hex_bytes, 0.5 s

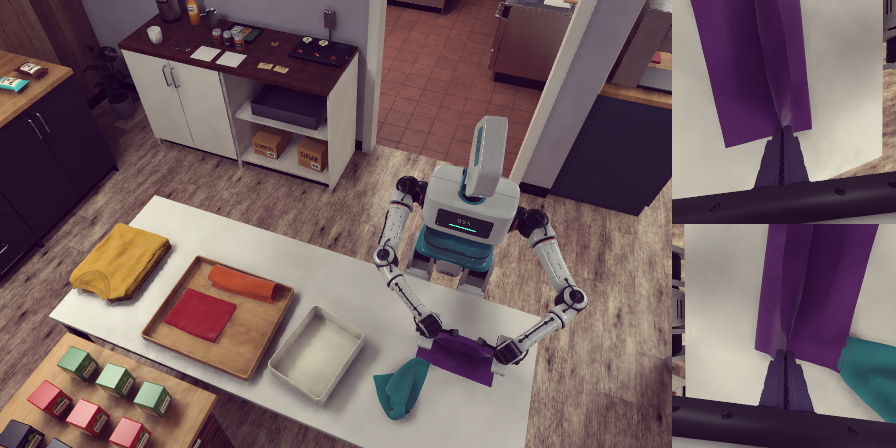R 341 1653 812, 13 94 32, -34 35 -87, 2. L 580 1655 719, 12 94 33, 34 -35 87, 2. Base. Camera 1721, 0 77 64, 100 1 0

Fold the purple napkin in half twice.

806A0E8B98147FF7FEF5C8045EB8CD800800800F9C800800800
